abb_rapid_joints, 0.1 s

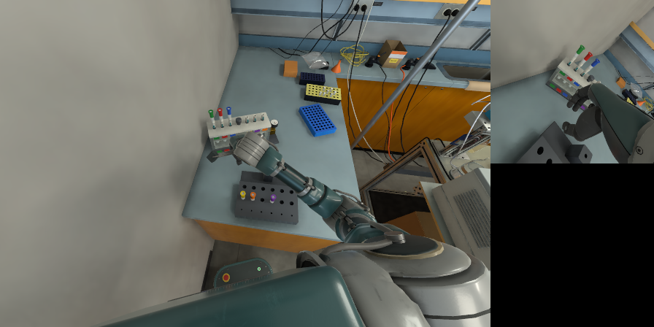R joints 21 28 -38 120 11 -86 44, 494 -70 176, 4 2 -100, 100 4 4, 30, tips 15 24 124, 24 69 125, 6 69 125, -10 40 66, -22 39 59. Torso joints 909. Base. Head -13 58. Camera 120 -18 736, 52 -11 -85, -22 -98 0
MoveAbsJ [20.8,28.0,-38.2,119.6,10.5,-86.0,43.9], vmax, fine, tool0;
g_MoveTo 29.7;
Set_thumb [15.0,24.4,124.2];
Set_index [23.9,68.8,125.2];
Set_middle [5.9,69.2,125.4];
Set_ring [-10.1,40.1,65.9];
Set_little [-21.6,38.8,59.4];
Set_torso [909.0];
Set_base [0.0,0.0,0.0];
Set_head [-12.6,58.0];

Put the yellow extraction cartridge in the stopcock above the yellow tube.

MoveAbsJ [12.4,29.0,-40.7,125.3,2.0,-86.7,49.4], vmax, fine, tool0;
Set_thumb [15.2,24.4,124.2];
Set_index [23.8,68.8,125.8];
Set_ring [-10.2,40.1,66.0];
Set_little [-21.3,38.8,59.4];
Set_base [0.1,0.0,0.0];
Set_head [-12.7,58.0];
